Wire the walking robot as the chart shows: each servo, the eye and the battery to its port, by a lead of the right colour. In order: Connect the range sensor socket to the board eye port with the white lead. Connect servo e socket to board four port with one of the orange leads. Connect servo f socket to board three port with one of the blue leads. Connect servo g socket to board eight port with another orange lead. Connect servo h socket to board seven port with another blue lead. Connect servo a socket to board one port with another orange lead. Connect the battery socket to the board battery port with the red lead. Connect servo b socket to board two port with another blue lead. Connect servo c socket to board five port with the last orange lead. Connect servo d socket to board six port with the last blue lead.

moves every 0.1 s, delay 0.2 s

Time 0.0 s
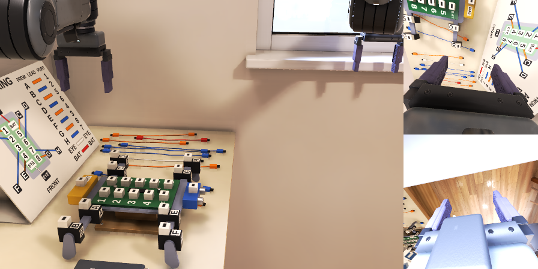C523 R619567522500600500599500489094e579516441 L432566473500600498401501512094e436516383

hold
B500495500
B500481500
B500466500
B500458500
B500461500
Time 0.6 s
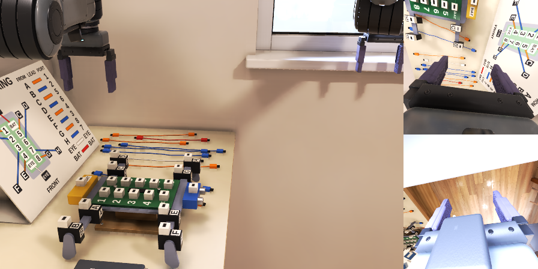C523 R624567522500600500599500489094e583516441 L436566472500600498401500512094e440516383

B500472500
hold
hold
hold
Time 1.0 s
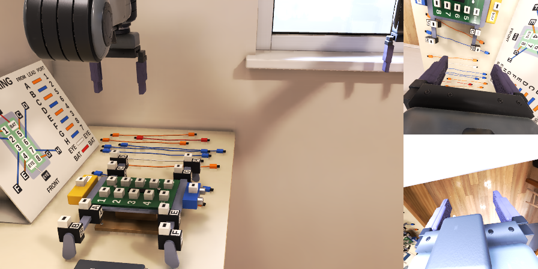C523 R640567520500600500599500489094e599516439 L453566470501600498401501512094e456516381

hold
hold
hold
hold
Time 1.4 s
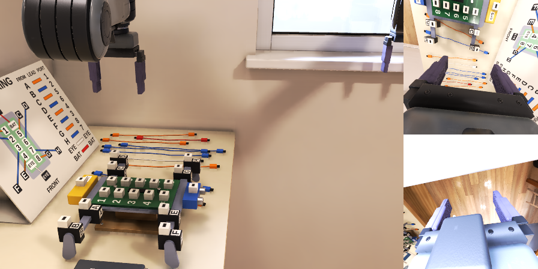C523 R639567520500600500599500489094e599516439 L451566470500600498401501512094e456516381

R500499501
R499498505501499499500
R498495511502497496500
R497492518504496494500
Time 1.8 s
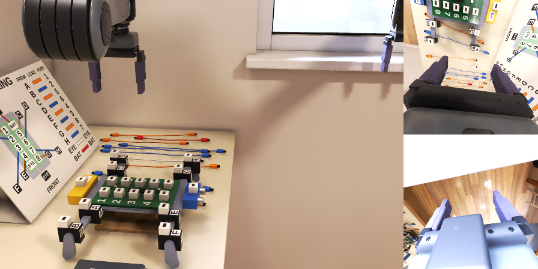C523 R639567520500600500599500489094e599515439 L451566470500600498401501512094e456516381

R494489525506494493500
R490486531507492492500
R485484535509490490500
R480482539510489489500e509494506
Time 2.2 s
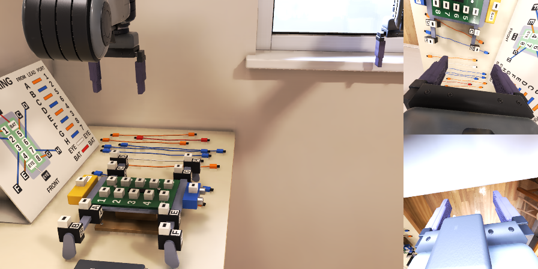C523 R637563529509599507600491496094e600515440 L451566470500600498401501512094e456516381

R472482540511487490500
R466483540512485491500e511492508
R457487537512482492500e513491509
R451491531510481494500e512492508
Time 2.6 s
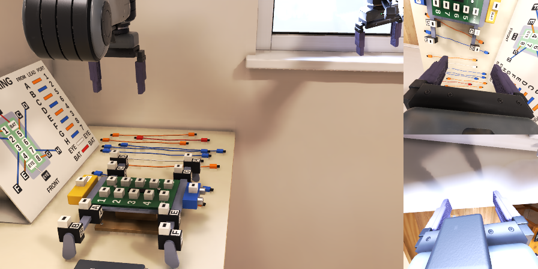C523 R626555547522594525596475512094e604512443 L452566471500600498401501512094e456516381

R444498523509480496500e511492507
R439505514507478497500e512491506
R436512504505477499500e512491505
R433519494503476502500e511493504
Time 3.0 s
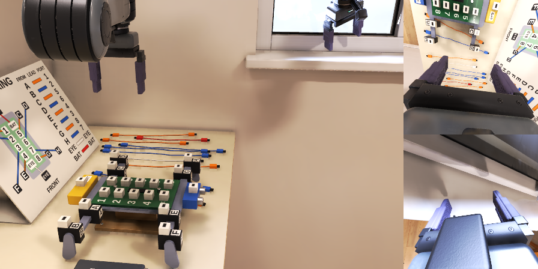C523 R604552560520587545586463534094e609508447 L451566471500600498401501512094e456516381

R430525483501474504500e510494503
R428530473499473506500e508494502
R417544456496472508500e504498500
R407557437492471511500e501502498
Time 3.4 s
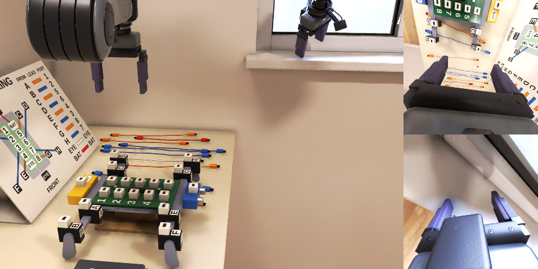C523 R580556558502584554570460560085e615504449 L453566472501600498401501513094e456516381

R500503499500505501515e497502499 B500500500
hold
hold
hold
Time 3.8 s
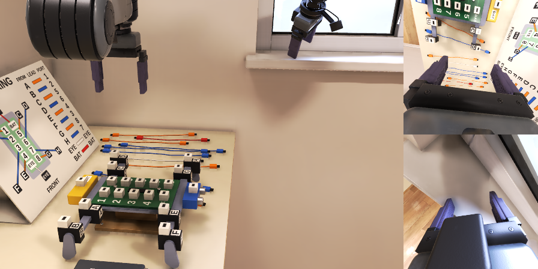C523 R574556556498584554563459566086e618501451 L452566471500600498401501513094e456516381

hold
R498507499 L499501500
R498513498e499508499 L499507500e500507500
R498522498e499517499 L499515499e500516500
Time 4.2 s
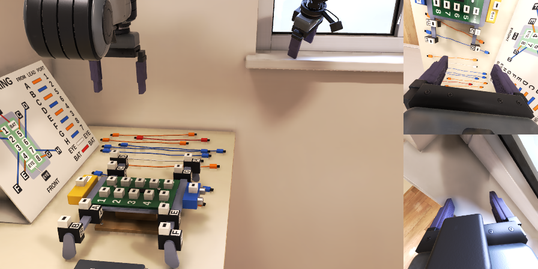C523 R573557556497584554564461566080e618501450 L452566471500600498401501513094e456515381

R498532498e499522499 L499521498e500521500
R499544498e500523498 L498525498e501521500
R498501498500500500503 L498495498
R498501498501500499503
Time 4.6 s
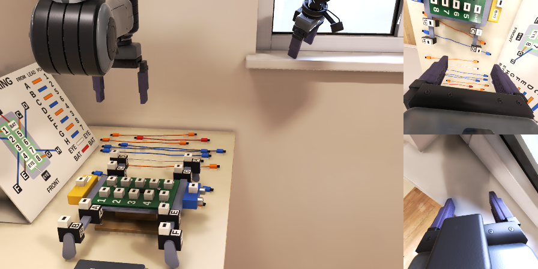C523 R574557556494585552565464567079e617506451 L452572471501600498401501513094e456521381

R498501500503500498497
hold
hold
R502498499501501499513
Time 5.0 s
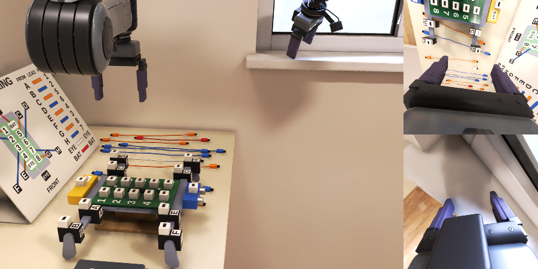C523 R573557555493585552565464567082e617506451 L452571471500600498401501513094e456521381

R501494498
R500488495
R499485491
R497488483
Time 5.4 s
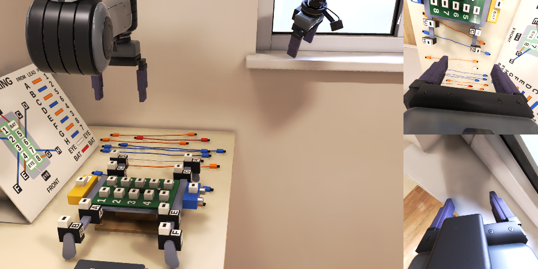C523 R573555554494585552565463567087e617506451 L452571471500600498401501513094e456521381

R495492476
R494496473
R493498473499499501496
R493499475498496502500
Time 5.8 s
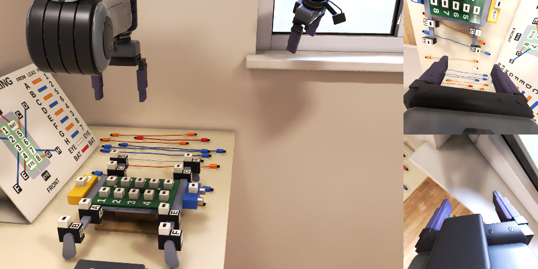C523 R571550546494585553565463566093e618508447 L452571471500600498401501513094e456520381

R492500478497493503492
R492501479496491503500
R491503479496491503492
R491503480496491503500e504498496
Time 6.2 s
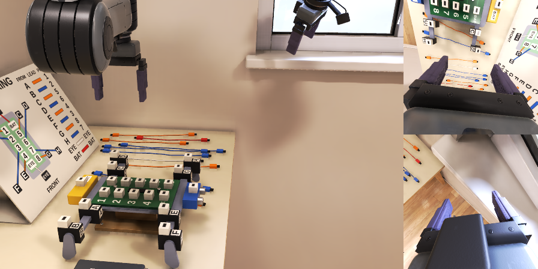C523 R568550535488586549561467572085e619511441 L452571471500600498401501513094e456520381

R491504481495491503496e509494499
R491505482496492503500e513492501
R492506483496492503496e515491501
R492507484496491504500e514490501
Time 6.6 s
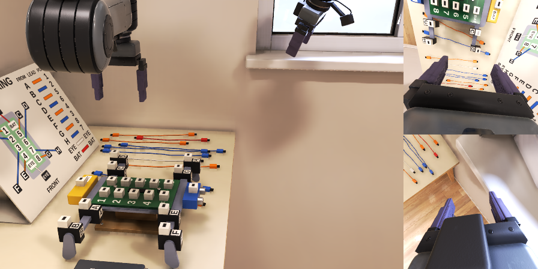C523 R563551526478588542552474582078e621511439 L452571471500600498401501513094e456520381

R492508487496491504497e512490502
R492509489496492503500e509493502
R493507492497494502500
R496506494498496502500e502498501
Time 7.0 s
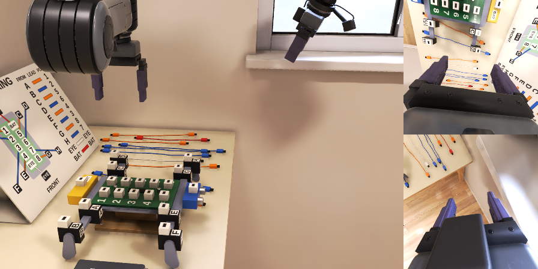C523 R560555520469589533542482589071e627507440 L452571471500600498401501513094e456520381

R497504496499497501500
hold
R499500500500499500503
hold
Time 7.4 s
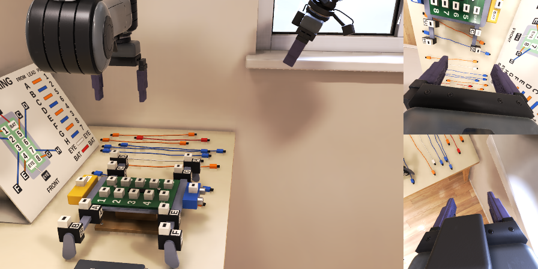C523 R558557517465589529537485592071e628506440 L452571471500600498401501513094e456520381

hold
hold
R500500500500500500496
hold
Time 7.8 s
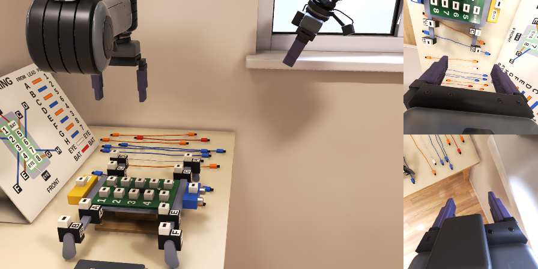C523 R558557517465589529536485592074e628506440 L452571471500600498401501513094e456520381

hold
R500503500500500500506 L500503500
R500509500e500509500 L500509500e501509500
R500517500e500518500 L500517500e500518500
R500522500e500522500 L500522500e500522500
R500522500e500521500 L500522500e501521500
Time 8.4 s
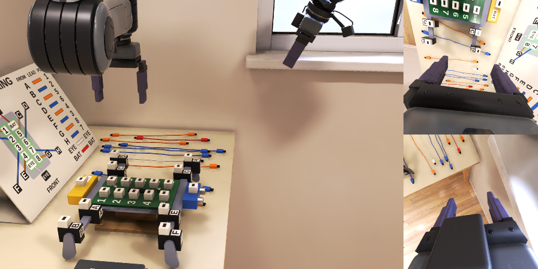C523 R558559517465589529536485592070e628507440 L452573471500600498401501513094e456522381

R500520500e500520500 L500519500e500521500
R500513500e500515501 L500513500e499515500
hold
hold
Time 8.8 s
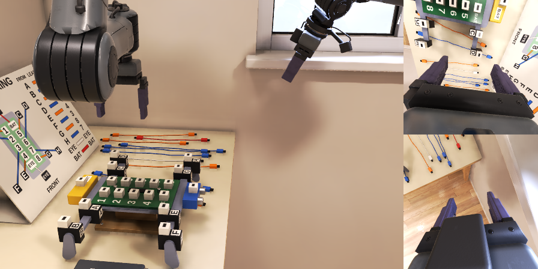C523 R558569517465589529536485592070e628517440 L452582471500600498401501513094e456531381

L500500500
hold
hold
R499501499 L500500502500501500500
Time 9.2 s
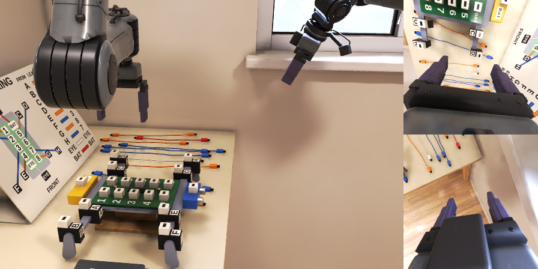C523 R558570517465589529536485592070e628518440 L452583471500600498401501513094e456533381

R499502499499500501503 L499501505500503500500
R497503498 L498502510500506500500
R496505497500499500497 L498502514500509500495
R495506496500499500500 L498502517500511500500
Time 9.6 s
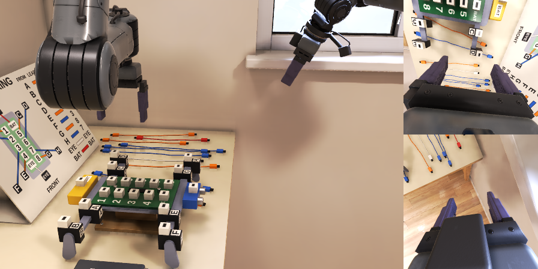C523 R557570517464589528536486592070e628518440 L452583472500600498401501516094e456533382

R495506496499499501496 L498503519500512500493
R495506497499498501500 L498503520500513500504
R495506497499498501492 L498503519500513500500
R495506496 L498503518500513500500
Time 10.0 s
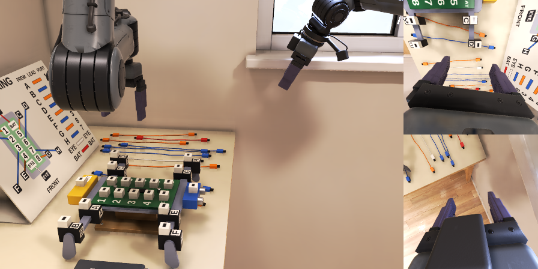C523 R555573515463589527535487593069e627519439 L451585480500600498405501533087e457536389

R495506495499499500500 L499503516501513500495
R494507496499498500500 L499503515501512500500
R494507496500498501497 L498503514500512500493
R494506496500498501507 L498503512500513500500
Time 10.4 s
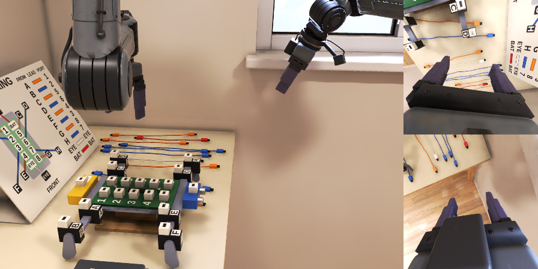C523 R553575514462589524533488594065e626520439 L450586487500600498414501551088e459539397

R495506495 L499503510500513500497
R494506495499499501500 L499504510499512502500
R494506496499499501497 L498504509499512504500
R494506496499498501500 L497503509499512505500
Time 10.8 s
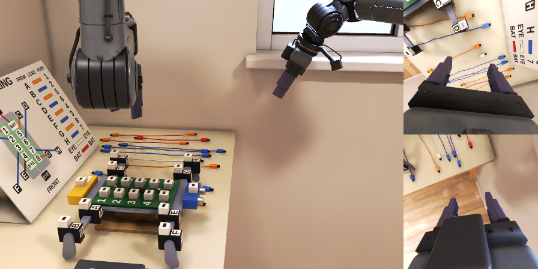C523 R550578512461589523530489595062e625521438 L450587492499600498425501567078e460540403

R495507495499498500496 L497503508498511505496
R495506496499499500506 L498503508498511505500
R495506496499499501500 L498504508498512505497
R495506496499498501500 L498505507498512505500
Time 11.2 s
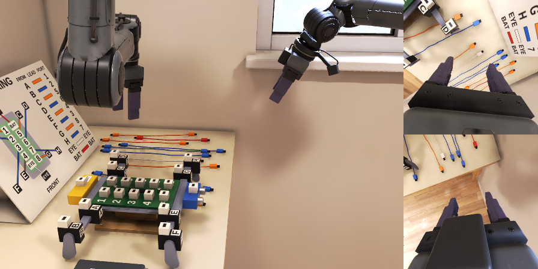C523 R548581510459589521528491596062e624522438 L448589496491599496439498579074e454540407

R494506496 L498505507498511505500
R494506496500499501500 L498504507498511505500
R494507495499498501496 L498504506498512505495
R495507496 L499504506499512504500
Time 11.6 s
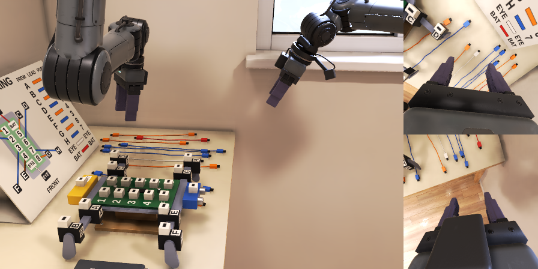C523 R545584508458589519526492596058e623523437 L447591499482598495454496589071e447540411

R495506497500499500495 L498505506499511504500
R495507495499498501505 L498505505498511505500
R495507496499498501490 L499506505498512505496
R495506497 L499505505498512505500
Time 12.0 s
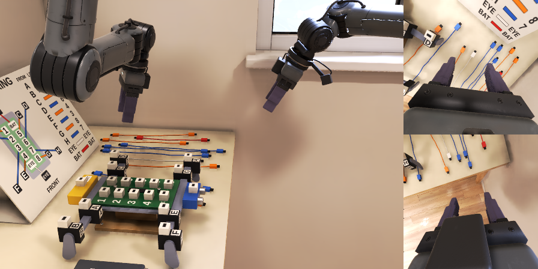C523 R543587506457588517524493597053e621524437 L446593501474597497471496596066e441539414

R495506496500499501500 L498505504498511505500
R494506495499498501500 L498506504498512505500
R494505496 L498506504498512504495
R495505496499499500500 L498506503498511504500
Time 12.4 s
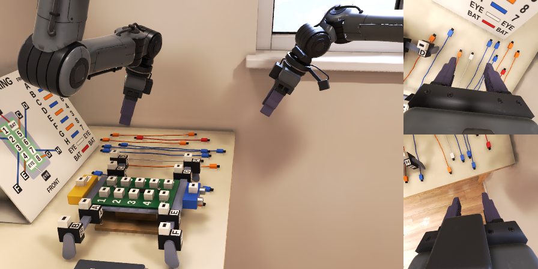C523 R541590504455588515522495597048e620525436 L445596503466594499489497599062e435538418

R495507495499498501500 L499506502499511505497
R494507495 L499506501499510506500
R494506495499499500503 L499506501499508507497
R495506496499499500500 L499507501500504509500
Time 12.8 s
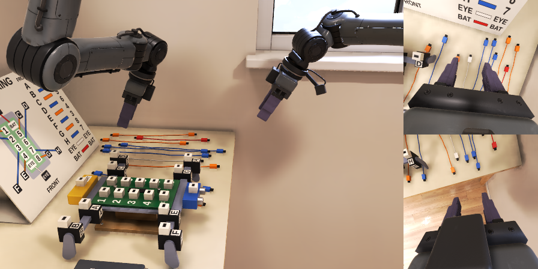C523 R538592502454588513519496598048e619526436 L444598504459591503506499600054e430536421

R495506497500498501497 L498508501501501512496
R494507495499498501500 L498508501501500513500
R494506495499499501496 L498508500501500512496
R494506496499499501506 L500509500502500512500
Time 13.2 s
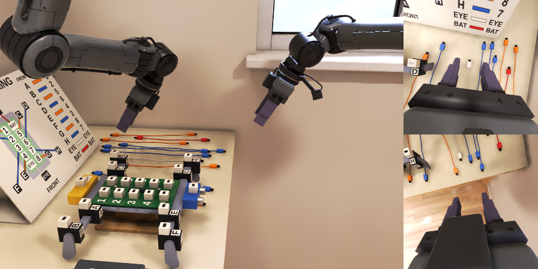C523 R536595500453588511517497598048e617527436 L443602505445583506512501599047e422532430

R495506496499498500490 L501509500502500513497
R495506497500498500500 L501509501501500512500
R496505497500499501500 L502510500501500512496
R495506495499499501500 L502511499501500513500
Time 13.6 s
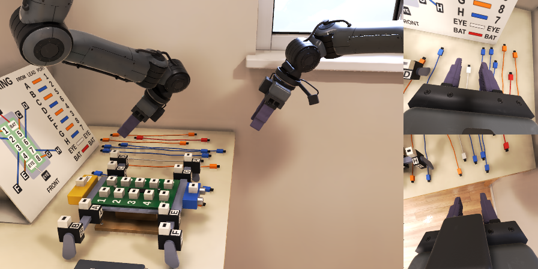C523 R533598498452587508515499599041e615528436 L443606505430571508512501599040e422529442

R495506495 L502509500501500512500
R496504498500499500500 L501504501501500507500
R499501499 L500501500
hold
